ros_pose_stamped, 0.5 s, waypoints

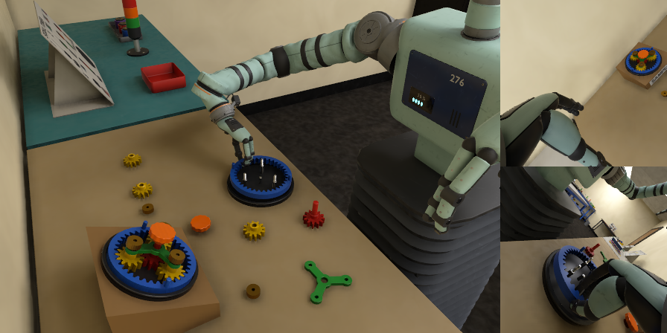R 425 -249 37, -1 17 -98, -23 96 17, 9, tips 13 27 104, 17 50 105, 3 49 105. L 452 332 374, 0 0 -100, -100 0 0, 81, tips 13 10 103, 18 -89 104, 3 -90 105. Base. Camera 765 490 620, -35 -72 -60, -90 44 0
right_pose: {position: {x: 0.4248, y: -0.2491, z: 0.0374}, orientation: {x: -0.116, y: 0.989, z: 0.088, w: 0.006}}
right_gripper: {position: 0.0095}
right_thumb: {thumb_x: 0.0128, thumb_y: 0.0274, thumb_z: 0.1040}
right_index: {index_x: 0.0172, index_y: 0.0502, index_z: 0.1053}
right_middle: {middle_x: 0.0031, middle_y: 0.0487, middle_z: 0.1050}
left_pose: {position: {x: 0.4519, y: 0.3320, z: 0.3737}, orientation: {x: 0.707, y: -0.707, z: 0.001, w: 0.000}}
left_gripper: {position: 0.0806}
left_thumb: {thumb_x: 0.0127, thumb_y: 0.0103, thumb_z: 0.1033}
left_index: {index_x: 0.0178, index_y: -0.0890, index_z: 0.1043}
left_middle: {middle_x: 0.0034, middle_y: -0.0895, middle_z: 0.1053}
base: {forward: 0.0000, left: 0.0000, turn_left: 0.000}

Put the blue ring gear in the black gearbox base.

right_pose: {position: {x: 0.4271, y: -0.2494, z: 0.0286}, orientation: {x: -0.116, y: 0.990, z: 0.086, w: 0.000}}
right_gripper: {position: 0.0000}
right_thumb: {thumb_x: 0.0138, thumb_y: 0.0407, thumb_z: 0.0999}
right_index: {index_x: 0.0168, index_y: 0.0405, index_z: 0.1018}
right_middle: {middle_x: 0.0037, middle_y: 0.0416, middle_z: 0.1016}
left_pose: {position: {x: 0.4521, y: 0.3320, z: 0.3736}, orientation: {x: 0.707, y: -0.707, z: 0.001, w: 0.001}}
